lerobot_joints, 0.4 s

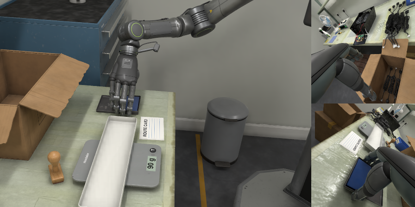R joints 9 47 84 73 -68 -52, 565 -518 17, 3 -2 -100, 69 72 0, 106, tips 18 -5 148, 26 118 149, 5 119 149, -15 118 145, -33 115 127. L joints 38 16 101 12 -100 13, 729 265 209, 0 0 -100, -100 0 0, 114, tips 18 13 147, 25 -124 148, 5 -124 149, -15 -125 145, -33 -123 122. Torso joints 748. Camera 1179 263 594, -60 -63 -50, -75 66 6
{"right_j1.pos": 8.9, "right_j2.pos": 46.6, "right_j3.pos": 84.5, "right_j4.pos": 73.5, "right_j5.pos": -68.3, "right_j6.pos": -52.4, "right_grip.pos": 93, "right_thumb_x.pos": 18.0, "right_thumb_y.pos": -5.3, "right_thumb_z.pos": 148.0, "right_index_x.pos": 25.5, "right_index_y.pos": 118.5, "right_index_z.pos": 148.9, "right_middle_x.pos": 4.7, "right_middle_y.pos": 119.2, "right_middle_z.pos": 149.2, "right_ring_x.pos": -14.9, "right_ring_y.pos": 118.1, "right_ring_z.pos": 144.6, "right_little_x.pos": -33.3, "right_little_y.pos": 114.8, "right_little_z.pos": 126.6, "left_j1.pos": 37.9, "left_j2.pos": 15.8, "left_j3.pos": 100.7, "left_j4.pos": 12.4, "left_j5.pos": -100.0, "left_j6.pos": 12.8, "left_grip.pos": 100, "left_thumb_x.pos": 17.9, "left_thumb_y.pos": 12.6, "left_thumb_z.pos": 147.0, "left_index_x.pos": 25.1, "left_index_y.pos": -124.1, "left_index_z.pos": 148.4, "left_middle_x.pos": 4.7, "left_middle_y.pos": -124.5, "left_middle_z.pos": 149.1, "left_ring_x.pos": -14.9, "left_ring_y.pos": -125.2, "left_ring_z.pos": 144.7, "left_little_x.pos": -33.4, "left_little_y.pos": -123.0, "left_little_z.pos": 122.4, "t1.pos": 748.4}

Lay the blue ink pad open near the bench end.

{"right_j1.pos": 5.3, "right_j2.pos": 48.2, "right_j3.pos": 88.2, "right_j4.pos": 74.7, "right_j5.pos": -67.0, "right_j6.pos": -51.2, "right_grip.pos": 80, "right_thumb_x.pos": 18.0, "right_thumb_y.pos": 6.2, "right_thumb_z.pos": 149.4, "right_index_x.pos": 25.2, "right_index_y.pos": 111.8, "right_index_z.pos": 150.2, "right_middle_x.pos": 4.6, "right_middle_y.pos": 116.6, "right_middle_z.pos": 149.0, "right_ring_x.pos": -15.0, "right_ring_y.pos": 115.8, "right_ring_z.pos": 144.4, "right_little_x.pos": -33.3, "right_little_y.pos": 114.8, "right_little_z.pos": 126.7, "left_j1.pos": 37.9, "left_j2.pos": 15.8, "left_j3.pos": 100.7, "left_j4.pos": 12.4, "left_j5.pos": -100.0, "left_j6.pos": 12.7, "left_grip.pos": 100, "left_thumb_x.pos": 17.9, "left_thumb_y.pos": 12.6, "left_thumb_z.pos": 147.0, "left_index_x.pos": 25.1, "left_index_y.pos": -124.1, "left_index_z.pos": 148.4, "left_middle_x.pos": 4.7, "left_middle_y.pos": -124.5, "left_middle_z.pos": 149.1, "left_ring_x.pos": -14.9, "left_ring_y.pos": -125.2, "left_ring_z.pos": 144.7, "left_little_x.pos": -33.4, "left_little_y.pos": -123.0, "left_little_z.pos": 122.4, "t1.pos": 748.4}
